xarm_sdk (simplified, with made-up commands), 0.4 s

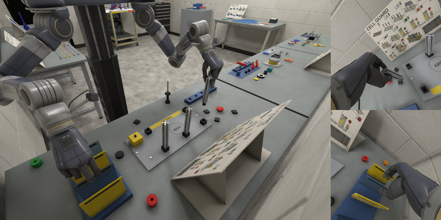R 553 -319 158, -1 0 -100, 100 0 -1, 34, tips 15 22 124, 23 71 126, 6 71 125, -10 40 66, -21 40 59. L 499 282 214, 0 0 -100, -100 0 0, 5, tips 18 -32 124, 16 -59 125, 7 -45 63, -10 -42 56, -22 -42 51. Base. Camera 875 -306 568, -60 50 -63, 64 77 0
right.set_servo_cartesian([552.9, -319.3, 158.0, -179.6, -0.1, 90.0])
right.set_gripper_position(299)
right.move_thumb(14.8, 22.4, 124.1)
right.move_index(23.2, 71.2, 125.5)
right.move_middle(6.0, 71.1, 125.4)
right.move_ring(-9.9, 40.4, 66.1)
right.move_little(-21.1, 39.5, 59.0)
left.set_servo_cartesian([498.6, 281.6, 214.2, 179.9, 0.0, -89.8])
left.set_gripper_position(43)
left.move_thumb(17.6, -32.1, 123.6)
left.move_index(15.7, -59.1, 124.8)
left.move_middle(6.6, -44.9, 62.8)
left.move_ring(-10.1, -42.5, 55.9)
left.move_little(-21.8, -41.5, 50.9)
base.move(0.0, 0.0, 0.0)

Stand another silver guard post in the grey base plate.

right.set_servo_cartesian([552.8, -319.6, 158.0, -179.6, -0.2, 90.0])
right.set_gripper_position(303)
right.move_thumb(14.9, 22.4, 124.1)
right.move_index(23.1, 71.9, 125.5)
right.move_middle(6.0, 71.2, 125.4)
right.move_ring(-9.9, 40.4, 66.2)
right.move_little(-20.8, 39.6, 59.0)
left.set_servo_cartesian([546.1, 229.1, 202.4, 180.5, 0.0, -89.8])
left.set_gripper_position(0)
left.move_thumb(20.7, -68.1, 105.6)
left.move_index(23.4, -24.5, 105.2)
left.move_middle(6.5, -45.0, 62.9)
left.move_ring(-10.2, -42.7, 55.7)
left.move_little(-21.3, -41.3, 51.1)
base.move(-0.3, 0.1, 0.0)
